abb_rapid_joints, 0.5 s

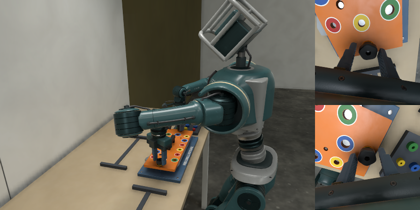R joints 64 56 -79 121 -108 88 23, 370 -211 81, 0 0 -100, 67 -74 0, 44. L joints 91 44 -113 129 -103 73 -24, 324 151 82, 0 0 -100, -94 34 0, 44. Torso joints 431. Base. Camera -129 1049 699, 42 -84 -34, -90 -44 -4
T_ROB_R: MoveAbsJ [64.2,55.5,-79.4,121.1,-107.8,88.0,22.6], vmax, fine, tool0;
T_ROB_R: g_MoveTo 43.7;
T_ROB_L: MoveAbsJ [91.4,44.5,-112.6,128.6,-103.2,72.7,-23.9], vmax, fine, tool0;
T_ROB_L: g_MoveTo 44.2;
Set_torso [430.9];
Set_base [0.0,0.0,0.0];

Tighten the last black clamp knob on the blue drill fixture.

T_ROB_R: MoveAbsJ [67.6,56.0,-83.4,121.1,-106.4,86.0,-39.0], vmax, fine, tool0;
T_ROB_L: MoveAbsJ [89.0,45.1,-110.0,128.8,-104.2,74.8,14.7], vmax, fine, tool0;
Set_base [0.2,0.0,0.0];
